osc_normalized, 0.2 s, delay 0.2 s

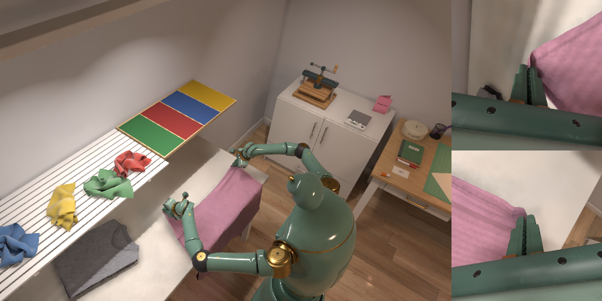R 665 -259 861, 45 1 -89, 66 -68 32, 3. L 753 249 857, 71 2 -70, -70 -11 -71, 2. Base. Camera -10 904 2302, 39 -60 -70, -79 -60 8

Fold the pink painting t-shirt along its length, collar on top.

[0.059, 0.005, -0.002, 0.008, -0.025, -0.013, 0.97, 0.092, 0.000, -0.003, 0.002, -0.032, -0.002, 0.97, 0.000, 0.000, 0.000]
